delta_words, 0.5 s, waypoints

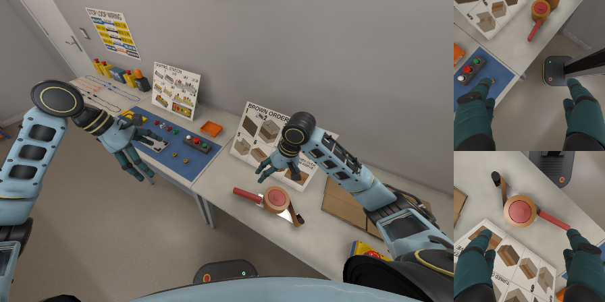R 182 480 291, 0 100 0, -99 0 -11, 112, tips 19 -66 131, 19 66 131, -19 66 131, -19 -66 131. L -232 359 280, 42 91 5, 11 0 -99, 112, tips 19 66 131, 19 -66 131, -19 -66 131, -19 66 131. Base. Head -6 50. Camera 1535, 0 77 64, 100 0 0

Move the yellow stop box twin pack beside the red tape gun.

R left 2 down 52 away 1r500500500 L left 2 down 53 away 1 tipaway 0t500500500r500500500 B500500500
